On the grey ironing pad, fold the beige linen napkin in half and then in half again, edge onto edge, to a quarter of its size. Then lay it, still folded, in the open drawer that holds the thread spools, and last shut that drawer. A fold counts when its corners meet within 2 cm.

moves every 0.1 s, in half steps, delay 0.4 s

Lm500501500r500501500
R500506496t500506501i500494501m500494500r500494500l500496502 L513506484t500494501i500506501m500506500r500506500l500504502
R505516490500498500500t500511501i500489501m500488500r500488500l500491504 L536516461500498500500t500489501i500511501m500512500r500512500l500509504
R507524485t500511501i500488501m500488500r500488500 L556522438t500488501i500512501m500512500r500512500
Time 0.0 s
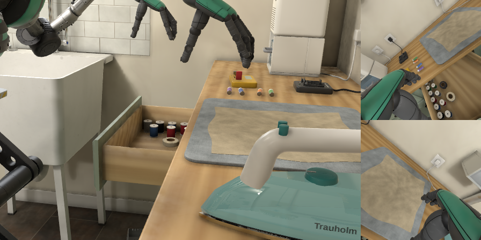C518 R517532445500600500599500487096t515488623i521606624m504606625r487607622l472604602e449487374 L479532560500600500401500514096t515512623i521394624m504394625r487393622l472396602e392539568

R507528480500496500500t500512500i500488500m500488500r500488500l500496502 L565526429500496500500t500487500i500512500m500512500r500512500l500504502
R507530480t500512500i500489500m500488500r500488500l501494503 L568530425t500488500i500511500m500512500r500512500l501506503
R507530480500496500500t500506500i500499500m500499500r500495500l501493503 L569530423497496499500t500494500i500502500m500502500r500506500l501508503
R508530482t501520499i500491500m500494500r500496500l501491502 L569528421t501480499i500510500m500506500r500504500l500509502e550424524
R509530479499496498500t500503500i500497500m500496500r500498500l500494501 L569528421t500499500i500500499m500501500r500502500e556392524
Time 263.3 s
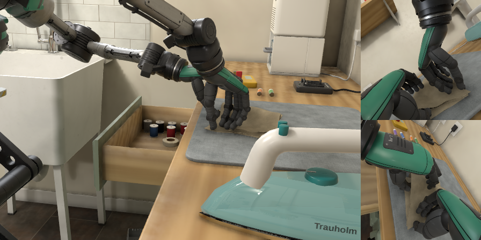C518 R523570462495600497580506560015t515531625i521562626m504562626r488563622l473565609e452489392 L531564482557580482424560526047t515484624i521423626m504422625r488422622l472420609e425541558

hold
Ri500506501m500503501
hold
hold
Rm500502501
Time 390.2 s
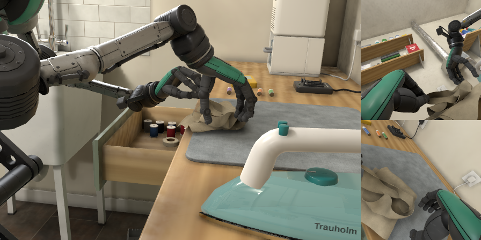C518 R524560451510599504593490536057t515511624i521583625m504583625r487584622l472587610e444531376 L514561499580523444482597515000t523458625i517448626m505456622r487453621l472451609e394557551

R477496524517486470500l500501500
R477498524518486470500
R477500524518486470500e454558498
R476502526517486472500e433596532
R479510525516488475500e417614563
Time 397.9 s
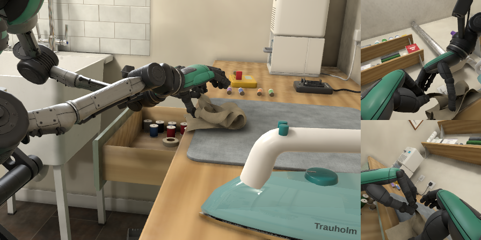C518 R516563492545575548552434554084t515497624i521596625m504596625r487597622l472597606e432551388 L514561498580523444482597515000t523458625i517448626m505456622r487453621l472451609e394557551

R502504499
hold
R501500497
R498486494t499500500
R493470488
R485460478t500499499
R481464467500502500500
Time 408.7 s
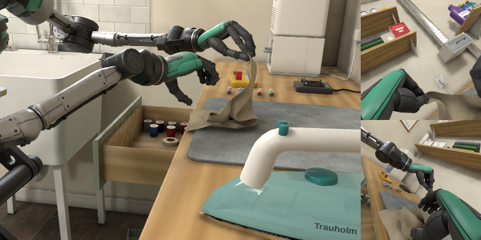C518 R510552472547575546554434552052t515513624i521581625m504581625r487581622l473584610e426551370 L542534492572552454457585529000t522457624i517448626m505457622r487453621l472451609e424535563

R537506497e527462503 L500498500
R536510499e522468507
R532516501e521472509
R527522503
R517532504
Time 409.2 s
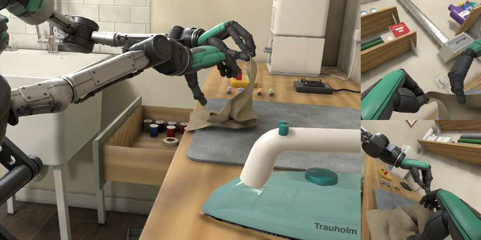C518 R520550471542579544555439557073t514502624i521591625m504590625r487591622l472592608e437537368 L542534492572552454457585529000t522457624i517448626m505457622r487453621l472451609e424535563

R509534507
R503534507
R500526504
R499516503
R500506500
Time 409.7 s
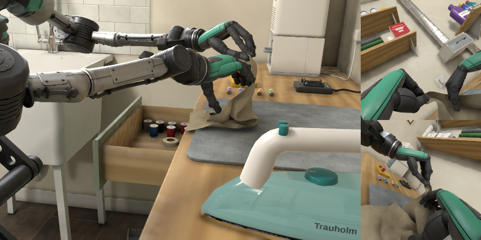C518 R528555472542579545556439556073t514502624i521591625m504590625r487591622l473591609e442531371 L542534492572552454457585529000t522457624i517448626m505457622r487453621l472451609e424535563

hold
Rt501501500
hold
hold
hold
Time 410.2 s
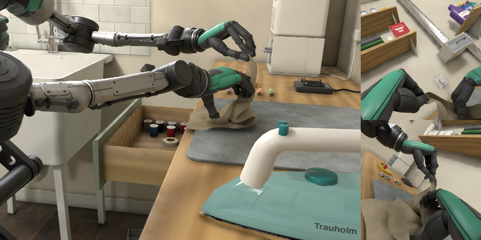C518 R528561473542579545555439556073t514502624i521591625m504590625r487591622l473591609e441534373 L542534492572552454457585529000t522457624i517448626m505457622r487453621l472451609e424535563

hold
R498498511
R498496522
R497494531497498499500
R494494530
R489496528
R483498523
R479494523
R475494520
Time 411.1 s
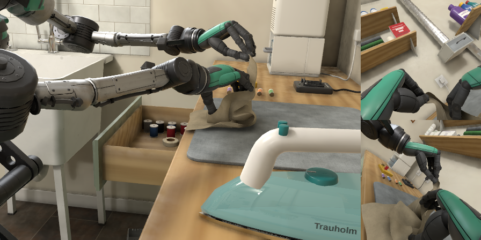C518 R528561477542579544555439557072t515503624i521591625m504590625r487591622l473591609e442535376 L542534492572552454457585529000t522457624i517448626m505457622r487453621l472451609e424535563

R474494516
R475494514
R475494514
R477494513
R486496508
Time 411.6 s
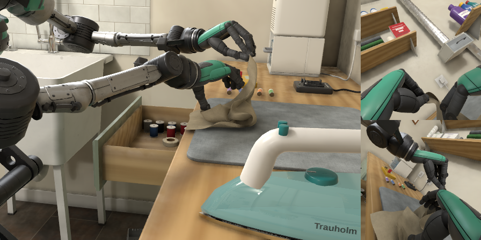C518 R523559483542579544555439558072t515503624i521591625m504590625r487591622l473591609e441538379 L542534492572552454457585529000t522457624i517448626m505457622r487453621l472451609e424535563

hold
hold
hold
hold
R487490499
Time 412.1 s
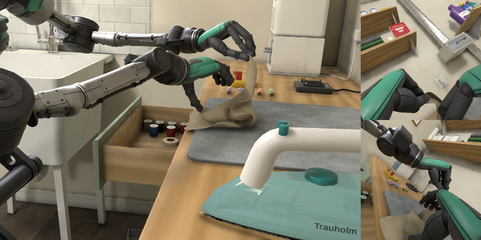C518 R518558486542579544555439558072t515503624i521591625m504590625r487591622l473591609e439542380 L542534492572552454457585529000t522457624i517448626m505457622r487453621l472451609e424535563

R473482497
R463476488500502500500
R462476478
R464478467500502500500
R469482458500502500500
R474486454500504500500
R475488456
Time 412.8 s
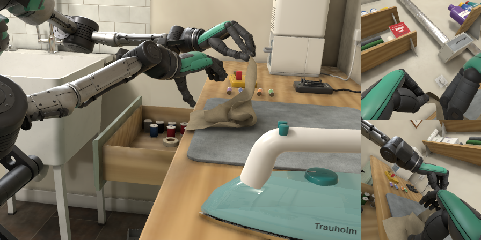C518 R512555484542579544555439557072t515503624i521591625m504590625r487591622l473591609e437543377 L542534492572552454457585529000t522457624i517448626m505457622r487453621l472451609e424535563

R478488463501502502500
R483490472
R492494484e488504490
Re493506498
R498500501500500500500
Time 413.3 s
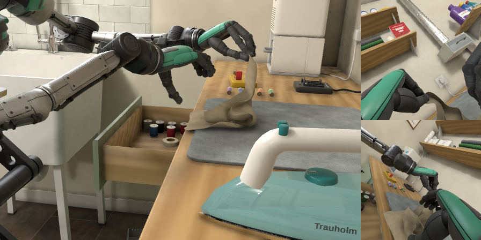C518 R505551474543579543556439556072t515503624i521591625m504590625r487591622l473591609e431544367 L542534492572552454457585529000t522457624i517448626m505457622r487453621l472451609e424535563

hold
hold
hold
hold
L511504496
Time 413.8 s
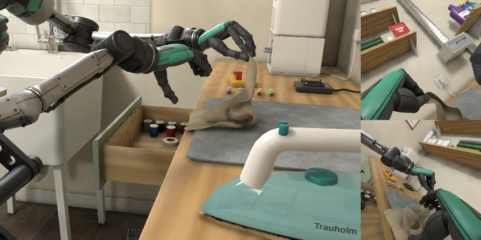C518 R503550471543579543557439555072t515503624i521591625m504590625r487591622l473591609e429545364 L542534492572552454457585529000t522457624i517448626m505457622r487453621l472451609e424535563

L525510493
L535512491
L535512491502498499500
L534514489
L534516489500498500500
L534516489500498500500
L535516491
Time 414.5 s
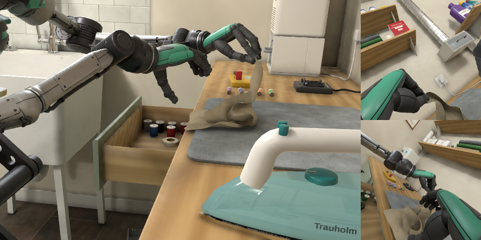C518 R503550471543579543557439555072t515503624i521591625m504590625r487591622l473591609e429545364 L545536491572552454457585529000t522457624i517448626m505457622r487453621l472451609e428536561

L533518492501496502500
L533518490
L533518490503496501500
L531520491503496503500
L528518489
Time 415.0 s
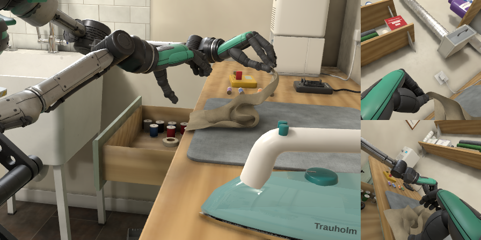C518 R503550471543579543557439555072t515503624i521591625m504590625r487591622l473591609e429545364 L555540489573552455457585529000t522457624i517448626m505457622r487453621l472451609e435537554

L522514492501498502500
L513508495
hold
hold
hold
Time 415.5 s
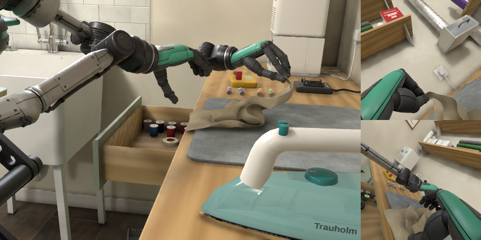C518 R503550471543579543557439555072t515503624i521591625m504590625r487591622l473591609e429545364 L564545487573554458454584529000t522457624i517448626m505457622r487453621l472451609e441538548

hold
hold
R500500500498502501500 L500498500500502500500
R504500499493508511500 L499498503500512500500
R506502498487516522500 L498496505503524501500
R509502495482520526500 L497496510503530501500
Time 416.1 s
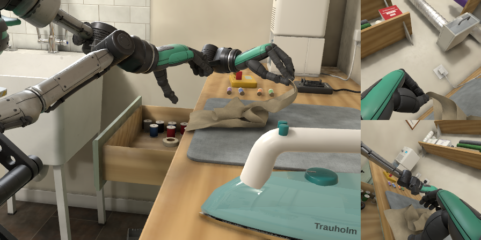C518 R503550471543579543557439555072t515503624i521591625m504590625r487591622l473591609e429545364 L565546486573555458454584529000t522457624i517448626m505457622r487453621l472451609e443538546

R509504495482522526500 L497498510501532502500
R509504495482522526500 L497498510501532504500
R507502495483520528500 L496496508503532503500
R507504497483520528500 L496494508503532501500
R507504497483520528500e537460535 L498496507503532501500
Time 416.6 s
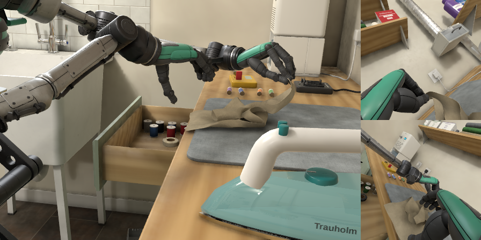C518 R504551470535589530571454554072t515503624i521591625m504590625r487591622l473591609e433543367 L565546487565555448459583537000t522457624i517448626m505457622r487453621l472451609e446530549

R509504496482520526500e537448531 L501496508503532503500
R509502495483520523500e534446528 L498496507503530503500
R505502496489512515500e522464519 L497496503503518501500
hold
L498500501500502500500
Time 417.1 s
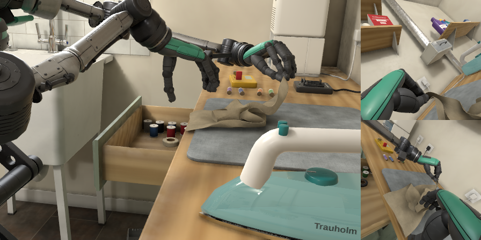C518 R506553468516598511588481544072t515503624i521591625m504590625r487591622l473591609e441536377 L564545489547557433470582549000t522456624i517448626m505457622r487453621l472451609e454522542

R498496501500500500500
R500498500 L499500498
hold
hold
hold
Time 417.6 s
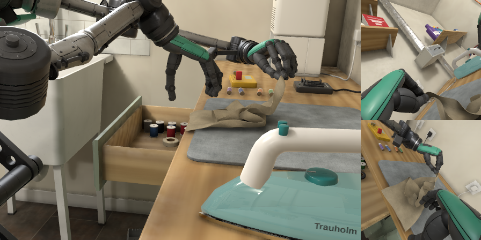C518 R507553467507600503592492538072t515503624i521591625m504590625r487591622l473591609e446528380 L563544490539558429474581553000t522456624i517448626m505457622r487453621l472451609e461520532

hold
L500500500
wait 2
L499498498
Rt500499500i500501500
Rt500496501i499505501m500488498r500493499l499500500
Rt500491500i497510500m501466482r501471490l502482502
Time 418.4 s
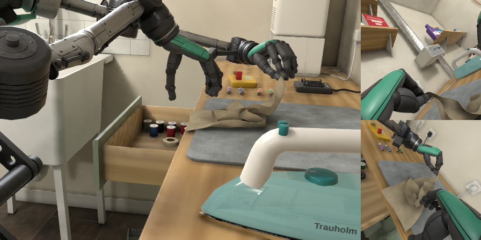C518 R507553467507600503592492538072t515503624i521591625m504590625r487591622l473591609e446528380 L563545489539558429475581553000t522456624i517448626m505457622r487453621l472451609e461520531

Rt500488499i495512499m502459463r502453467l506456490
Rt500489498i496509498m502470455r502460453l507450464
Rr501482459l503472452
Rr501497479l501494467
Rl499503487
